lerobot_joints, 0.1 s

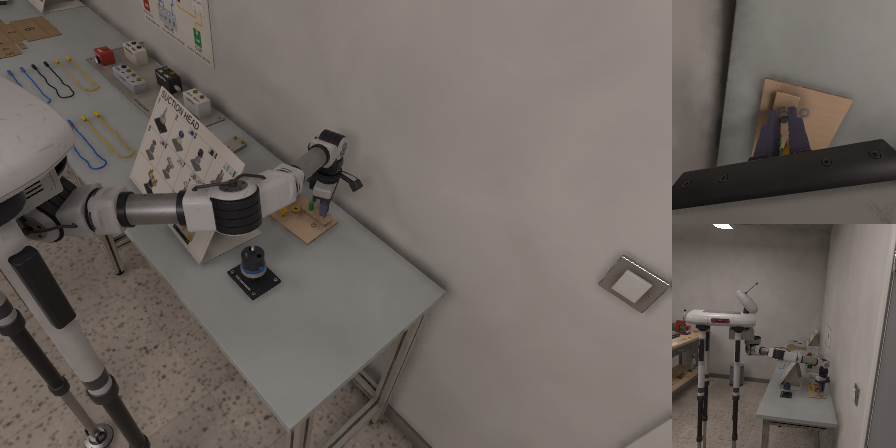R joints 66 98 -104 73 -79 79 80, 775 -317 53, 0 0 -100, -96 -26 0, 12. Torso joints 676. Base. Camera -53 -735 935, 64 29 -71, 50 -86 10
{"j1.pos": 65.8, "j2.pos": 97.7, "j3.pos": -103.8, "j4.pos": 72.7, "j5.pos": -78.6, "j6.pos": 79.3, "j7.pos": 79.7, "grip.pos": 11, "t1.pos": 675.9, "forward.pos": 0.0, "left.pos": 0.0, "turn_left.pos": 0.0}

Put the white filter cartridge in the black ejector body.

{"j1.pos": 65.8, "j2.pos": 97.7, "j3.pos": -103.8, "j4.pos": 72.7, "j5.pos": -78.6, "j6.pos": 79.3, "j7.pos": 79.7, "grip.pos": 0, "t1.pos": 675.9, "forward.pos": -0.1, "left.pos": -0.1, "turn_left.pos": 0.0}
